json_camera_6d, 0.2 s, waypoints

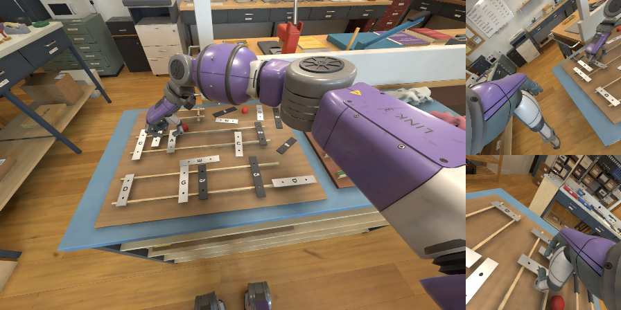R -211 -60 512, -1 62 79, -99 12 -10, 16, tips 17 25 107, 17 68 108, 6 44 74, -10 40 66. L -475 1 189, 0 62 79, 14 78 -61, 96, tips 15 12 123, 21 -106 124, 4 -106 125, -13 -107 122. Base. Head -8 52. Camera 412, 0 -62 -79
{"right": {"position": [-0.211, -0.060, 0.512], "rotation": [0.152, 0.777, -0.611, -0.988, 0.116, -0.100], "gripper": 0.016, "thumb": [0.017, 0.025, 0.107], "index": [0.017, 0.068, 0.108], "middle": [0.006, 0.044, 0.074], "ring": [-0.010, 0.040, 0.066]}, "left": {"position": [-0.475, 0.001, 0.189], "rotation": [0.990, -0.111, 0.087, 0.141, 0.779, -0.611], "gripper": 0.096, "thumb": [0.015, 0.012, 0.123], "index": [0.021, -0.106, 0.124], "middle": [0.004, -0.106, 0.125], "ring": [-0.013, -0.107, 0.122]}, "base": [0.000, 0.000, 0.000], "head": [-0.141, 0.907]}

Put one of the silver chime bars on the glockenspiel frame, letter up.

{"right": {"position": [-0.210, -0.061, 0.512], "rotation": [0.149, 0.780, -0.608, -0.989, 0.112, -0.098], "gripper": 0.016, "thumb": [0.017, 0.025, 0.107], "index": [0.017, 0.068, 0.108], "middle": [0.006, 0.044, 0.074], "ring": [-0.010, 0.041, 0.065]}, "left": {"position": [-0.475, 0.001, 0.190], "rotation": [0.990, -0.111, 0.087, 0.141, 0.779, -0.610], "gripper": 0.096, "thumb": [0.015, 0.012, 0.123], "index": [0.021, -0.106, 0.124], "middle": [0.004, -0.106, 0.125], "ring": [-0.013, -0.107, 0.122]}, "base": [0.000, 0.000, 0.000], "head": [-0.142, 0.907]}
